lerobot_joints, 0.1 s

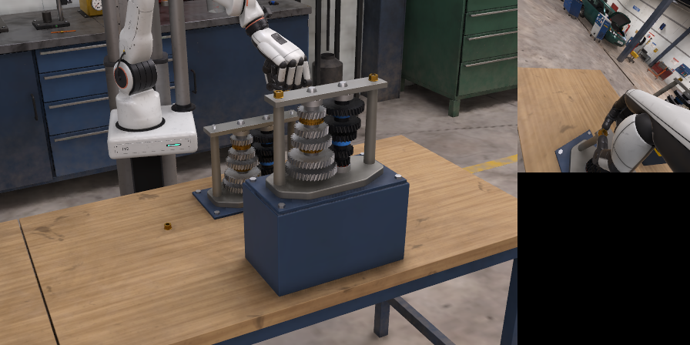R joints -37 11 90 -4 51 -29, 541 425 1058, -1 -1 -100, 67 75 -1, 4, tips 25 48 154, 26 82 156, 9 63 92, -15 60 82, -30 58 74. Torso joints 425. Base. Camera 2315 79 1676, -90 13 -43, 16 99 -2
{"j1.pos": -37.2, "j2.pos": 10.5, "j3.pos": 89.8, "j4.pos": -4.0, "j5.pos": 51.2, "j6.pos": -29.2, "grip.pos": 3, "thumb_x.pos": 24.6, "thumb_y.pos": 47.8, "thumb_z.pos": 154.2, "index_x.pos": 25.6, "index_y.pos": 82.4, "index_z.pos": 156.2, "middle_x.pos": 9.1, "middle_y.pos": 63.4, "middle_z.pos": 91.6, "ring_x.pos": -14.5, "ring_y.pos": 60.0, "ring_z.pos": 81.5, "little_x.pos": -30.4, "little_y.pos": 58.3, "little_z.pos": 74.3, "t1.pos": 425.0, "forward.pos": 0.0, "left.pos": 0.0, "turn_left.pos": 0.0}

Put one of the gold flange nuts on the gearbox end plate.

{"j1.pos": -34.9, "j2.pos": 15.5, "j3.pos": 84.4, "j4.pos": 0.0, "j5.pos": 53.1, "j6.pos": -37.6, "grip.pos": 0, "thumb_x.pos": 25.1, "thumb_y.pos": 51.2, "thumb_z.pos": 153.1, "index_x.pos": 26.4, "index_y.pos": 79.6, "index_z.pos": 154.9, "middle_x.pos": 9.1, "middle_y.pos": 63.0, "middle_z.pos": 91.8, "ring_x.pos": -14.7, "ring_y.pos": 59.7, "ring_z.pos": 81.3, "little_x.pos": -29.6, "little_y.pos": 57.6, "little_z.pos": 74.8, "t1.pos": 425.0, "forward.pos": -0.1, "left.pos": 0.0, "turn_left.pos": 0.0}
